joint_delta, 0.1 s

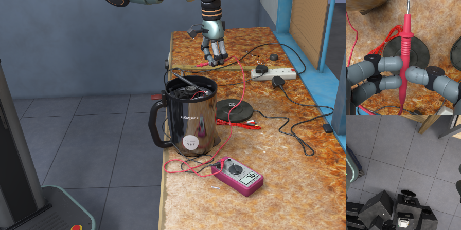R joints 48 8 73 21 -111 29, 652 -244 347, 16 23 -96, 90 -43 5, 126, tips 0 -75 146, 12 74 147, -12 74 147. L joints 28 40 64 37 -95 -36, 525 546 204, 5 -2 -100, -94 34 -5, 2, tips 0 11 129, 12 -9 130, -12 -8 130. Torso joints 829. Camera 1245 -283 704, -63 57 -53, 69 72 -6

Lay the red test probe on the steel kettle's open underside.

R500500501500500500500 L535482513474462458498t500492495i500507496m500506497
